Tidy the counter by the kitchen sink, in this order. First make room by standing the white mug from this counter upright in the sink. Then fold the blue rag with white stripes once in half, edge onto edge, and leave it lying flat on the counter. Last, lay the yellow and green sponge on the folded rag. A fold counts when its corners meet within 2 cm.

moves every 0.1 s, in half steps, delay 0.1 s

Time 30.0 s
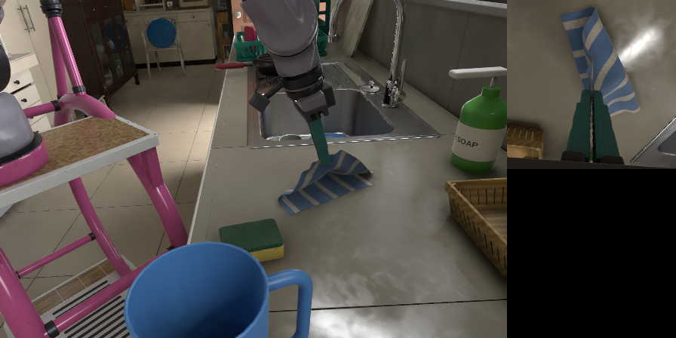C529 R529579394527596506483499599002e448445384

R456528495501536518500
R465526492503536517500
R471522491508534515500
R477518492508532515500
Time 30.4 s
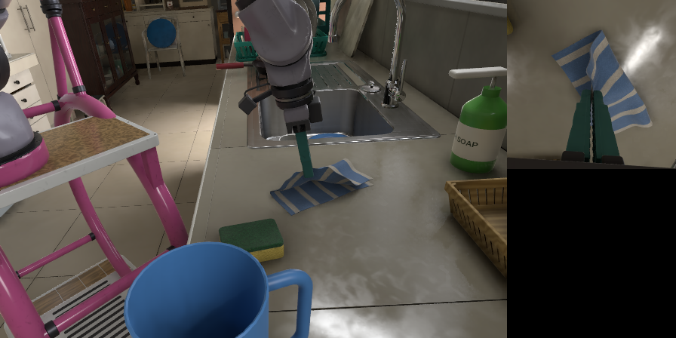C529 R520586392516599502513496599002e450446390

R483514493508526513500
R490510496507518509500
R494504499503510505500
hold
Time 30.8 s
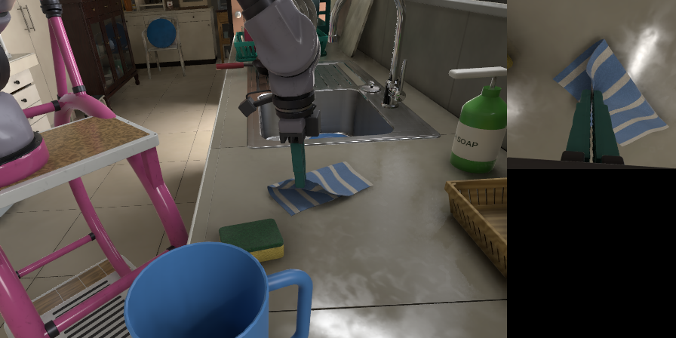C529 R517589390508600505531493595002e452449388

hold
hold
hold
R499504496497500504500
R497512491493500507500
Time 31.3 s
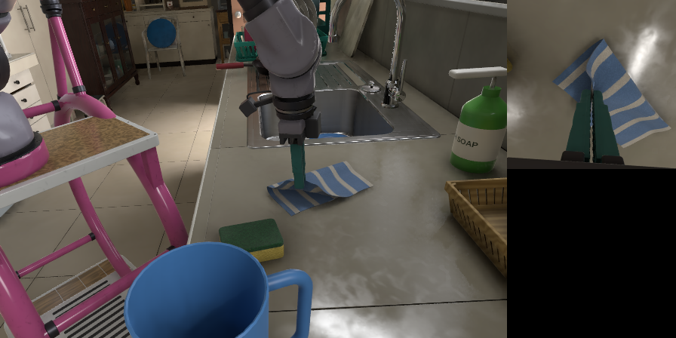C529 R517589391507600505533493594002e453449389

R497516493492502511500
R498514498492502509500
hold
hold
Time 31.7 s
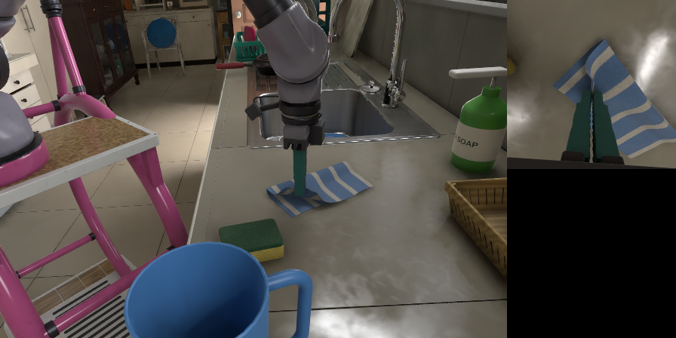C529 R517593389501600500534500594002e456452392

R498498502500500500500
R498498502
hold
R498498500500500500539
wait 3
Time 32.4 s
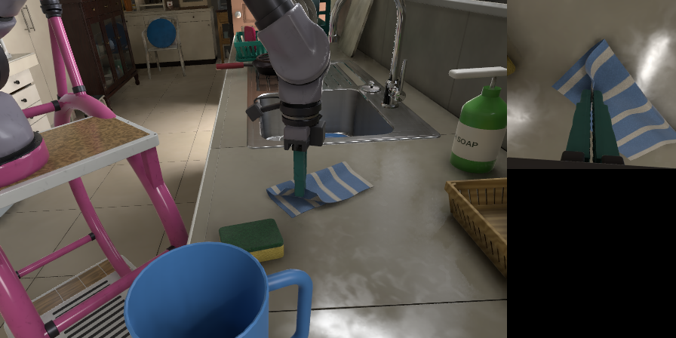C529 R517593389500600500533500594002e456453393

hold
hold
hold
hold
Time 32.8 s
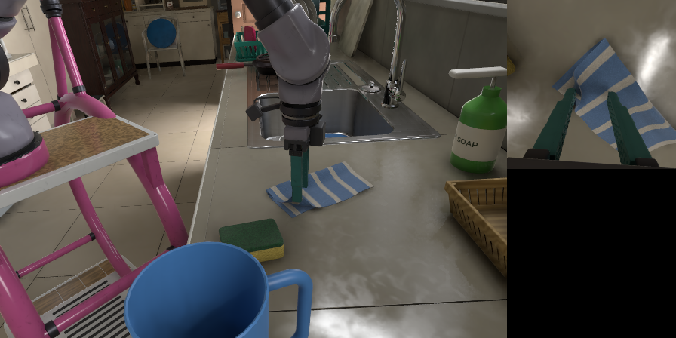C529 R517593389500600500533500594041e456453393

R498498500
R492508488
R486516473
R481510456
R480498448
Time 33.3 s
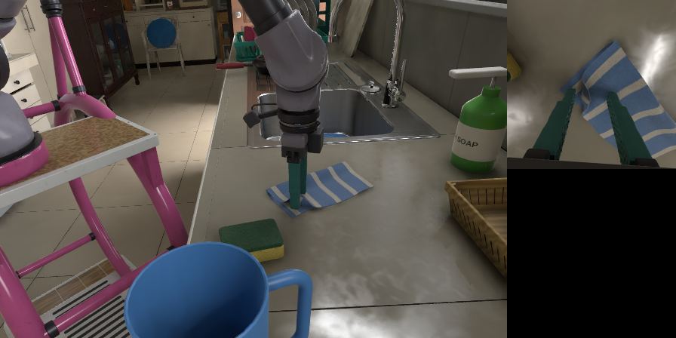C529 R515596385500600500533500594041e457454391

R479492444
R480494450
R486506465
R491518482
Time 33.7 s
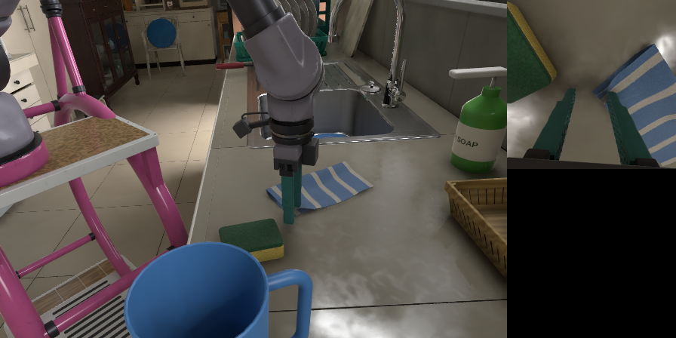C529 R511595375501600500533500594041e455452384

R495518495
hold
hold
hold
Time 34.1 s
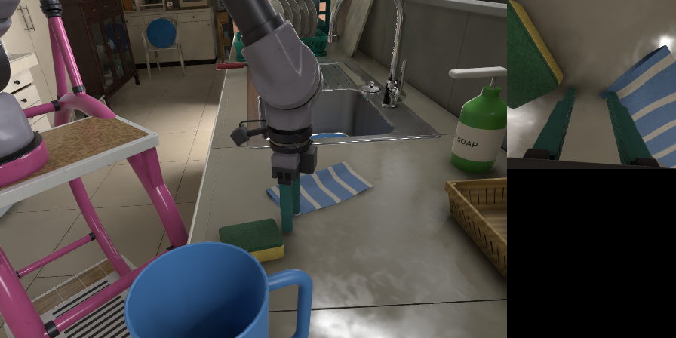C529 R511597373501600500533499594042e456453382

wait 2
R498490500
R498474500
R500456502
R500450502
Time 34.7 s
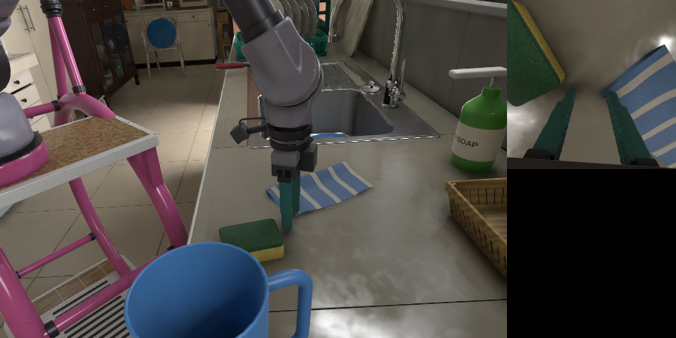C529 R511595373500600500533500594041e455452382

R498466502
hold
hold
hold
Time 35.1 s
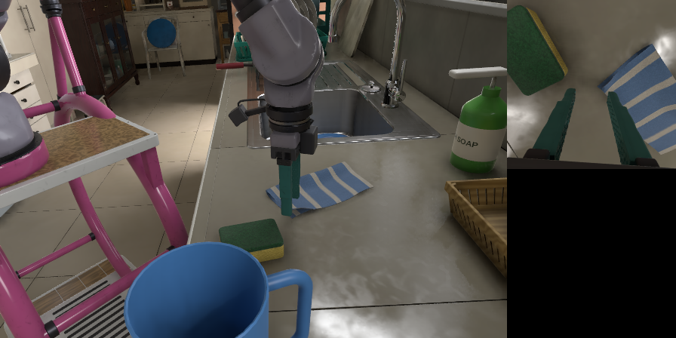C529 R511589373500600500533500594041e452448383

R491482494500498500538
R482470485500494500500
R472470475500484500500
R466482472500474500500
R464490470500468500500
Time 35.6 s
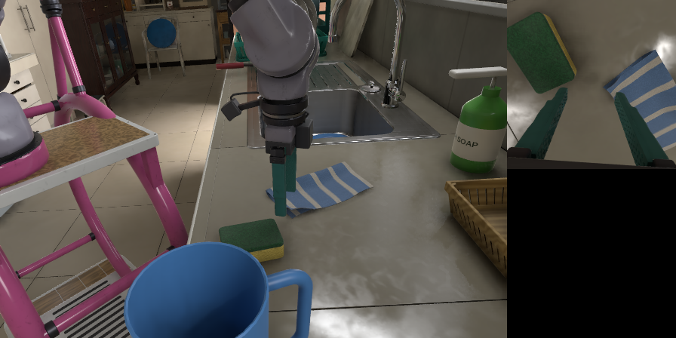C529 R508585370500600500528500596077e448445381

R466494472500466500500
R466498472500464500500
R466498474500464500500
R466498472500466500500
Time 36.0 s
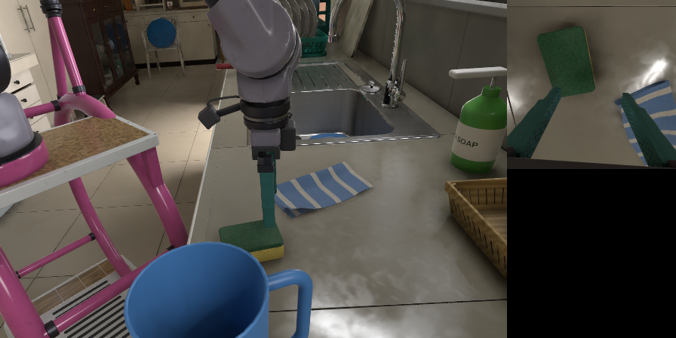C529 R502583365501600500508500600079e443442375

R468498472500470500500
R471498477500476502500
R477498482500482502500
R485498491
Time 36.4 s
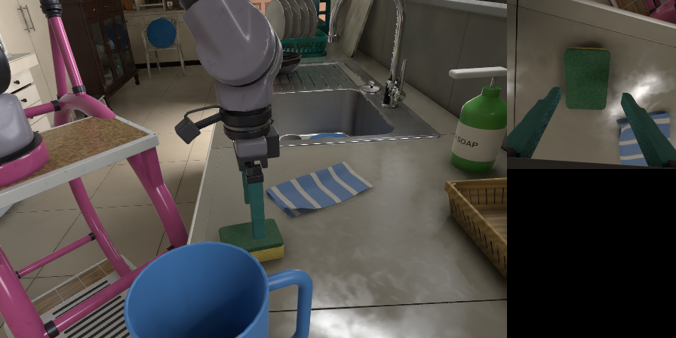C529 R495584358500600500483500598079e440440369

hold
hold
hold
R500520498
R500542498500500498500
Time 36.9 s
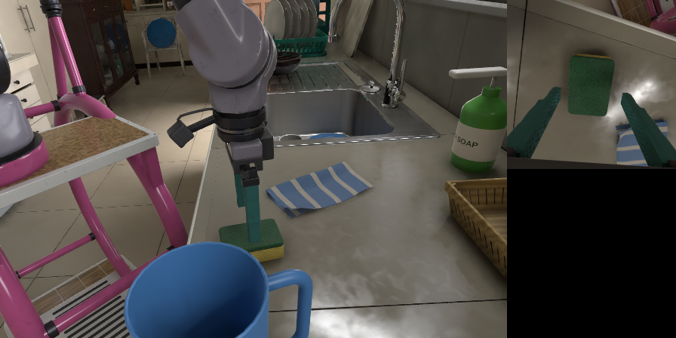C529 R493584357500600500479500598079e439440367

R500552498
R500544498
R500526498
hold
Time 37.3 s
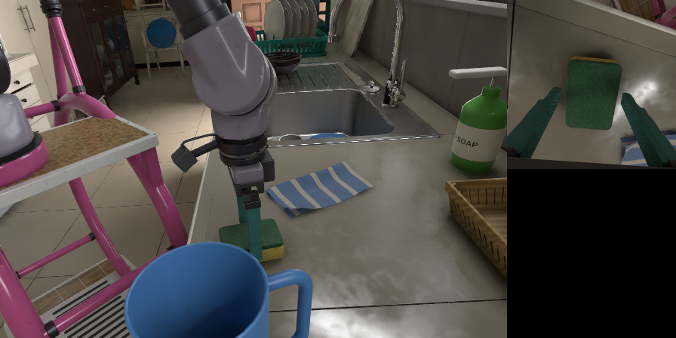C529 R493593356500600500479500598079e445446365

hold
R498496502500500500470
hold
R500498502
hold
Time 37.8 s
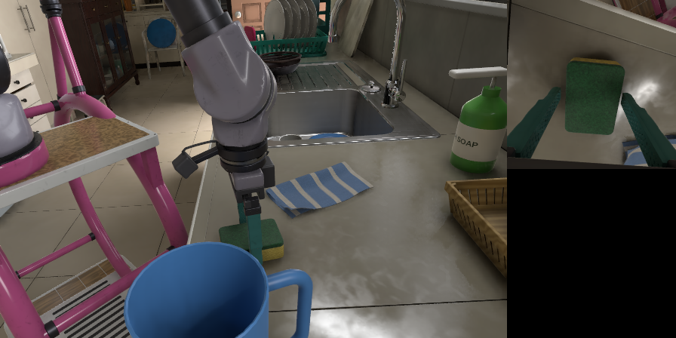C529 R493594356500600500479500598079e445446365

hold
hold
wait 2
R499474504
R505452509
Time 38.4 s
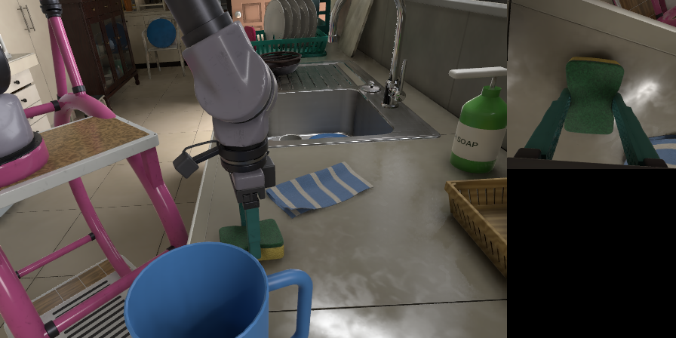C529 R493594356500600500479500598051e445446365

R523436530498496500500
R544442552498490500500
R560460575500486500500
R567484582500486500500
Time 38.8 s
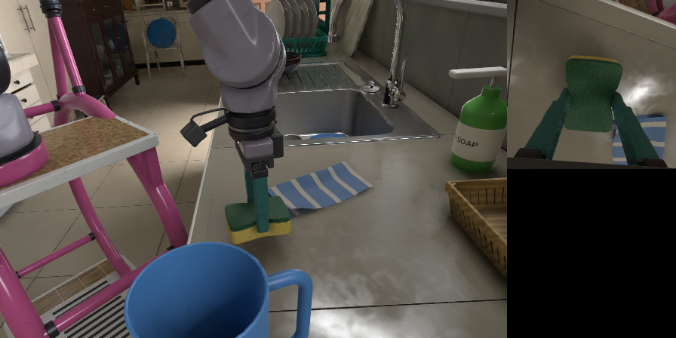C529 R498584362501600500476501597051e441441370

R573498587500486500500
R574500589500486500500
R575498587500486500500
R571502587500486500500
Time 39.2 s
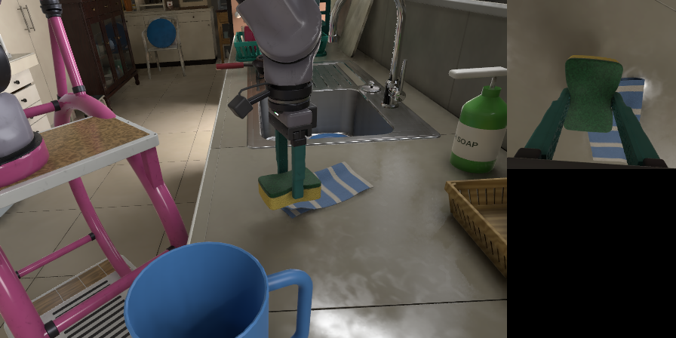C529 R513582379500600500466500594051e448446378

R562522575500490500500
R552542563500494498500e548550538
R532550540
R513546518500498498500
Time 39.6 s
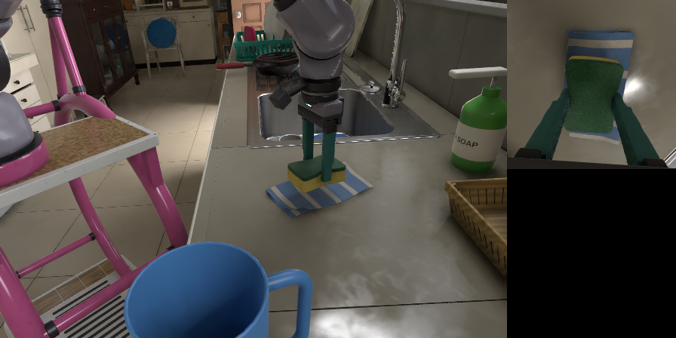C529 R526587395500600500459500591051e458454386

R502528502
hold
R498498502
hold
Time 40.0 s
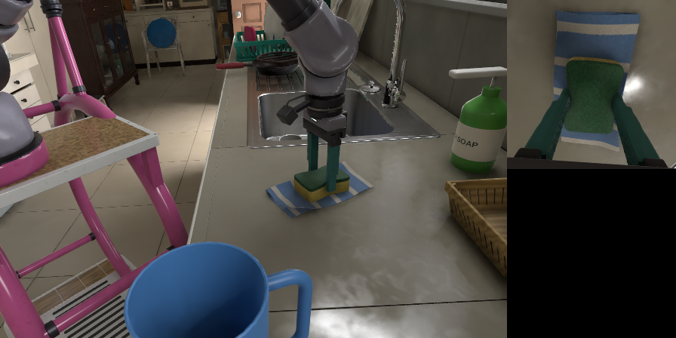C529 R528593397500600500458500591051e461459388

R498498502500500500525
hold
hold
hold
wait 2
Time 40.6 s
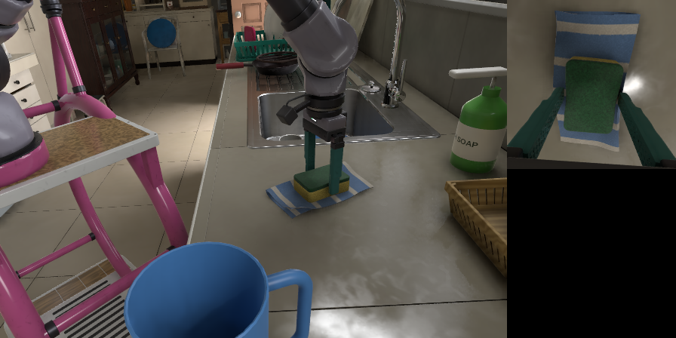C529 R528593398500600500458500591076e461459388

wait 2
R498494500
R498474500
R498452500
R492426501
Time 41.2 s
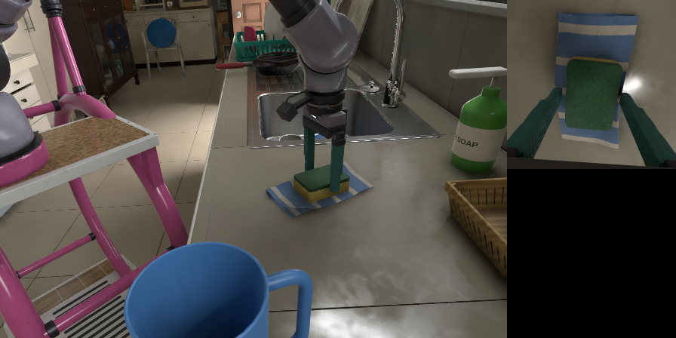C529 R528590397500600500458500591076e461458388

R482410501
R464406500
R450418498
R450438498
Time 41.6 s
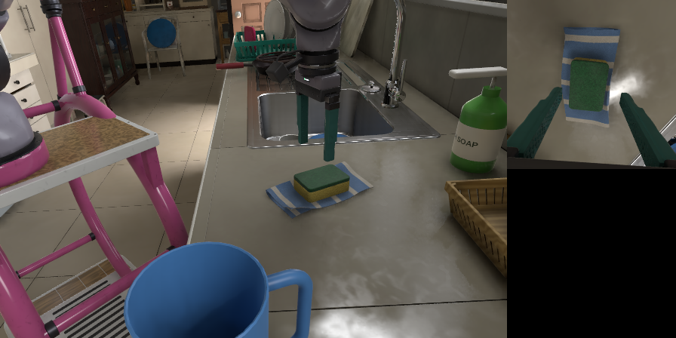C529 R525575397501600500458501591076e451448388

R462458500
R480478501
hold
hold
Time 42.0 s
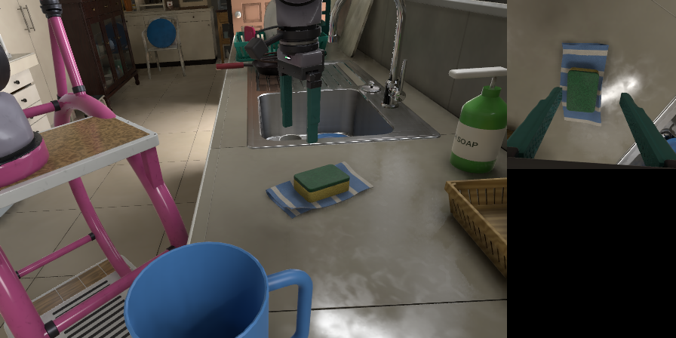C529 R517565397501600500458500591076e442440387

hold
hold
hold
R498498502
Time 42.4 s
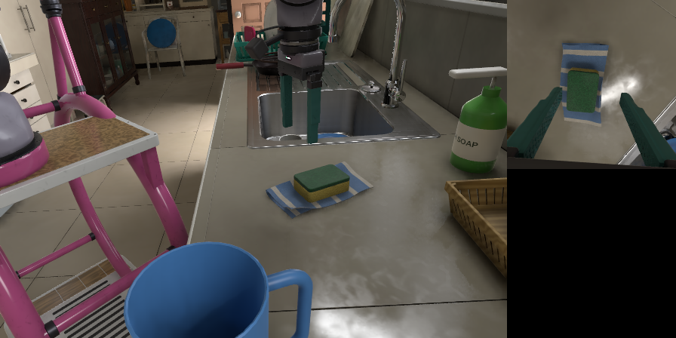C529 R517566397500600500458500591076e442440387

hold
hold
hold
hold
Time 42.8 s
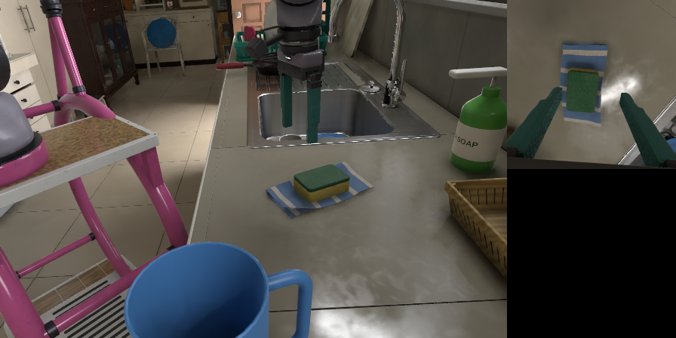C529 R517566397500600500458500591076e442440387

done
